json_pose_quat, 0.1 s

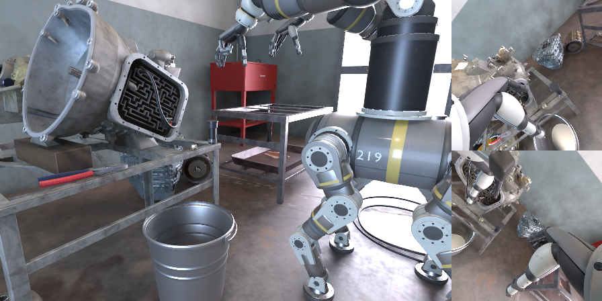R 361 53 770, 0 0 -100, 100 0 0, 81, tips 13 -10 103, 18 89 104, 3 90 105, -11 90 102, -24 88 86. L 455 224 730, 0 0 -100, -100 0 0, 75, tips 13 3 105, 20 -84 106, 5 -84 105, -8 -33 55, -17 -33 50. Camera -34 955 675, 56 -79 -24, -82 -58 0
{"right": {"position": [0.361, 0.053, 0.770], "rotation": [0.000, 0.707, 0.707, 0.000], "gripper": 0.081, "thumb": [0.013, -0.010, 0.103], "index": [0.018, 0.089, 0.104], "middle": [0.003, 0.090, 0.105], "ring": [-0.011, 0.090, 0.102], "little": [-0.024, 0.088, 0.086]}, "left": {"position": [0.455, 0.224, 0.730], "rotation": [0.000, 0.707, -0.707, -0.001], "gripper": 0.075, "thumb": [0.013, 0.003, 0.105], "index": [0.020, -0.084, 0.106], "middle": [0.005, -0.084, 0.105], "ring": [-0.008, -0.033, 0.055], "little": [-0.017, -0.033, 0.050]}}

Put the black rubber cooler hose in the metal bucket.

{"left": {"position": [0.493, 0.204, 0.733], "rotation": [0.000, 0.707, -0.707, 0.000], "gripper": 0.073, "index": [0.020, -0.083, 0.105], "middle": [0.005, -0.082, 0.105], "ring": [-0.008, -0.034, 0.056], "little": [-0.018, -0.033, 0.050]}}
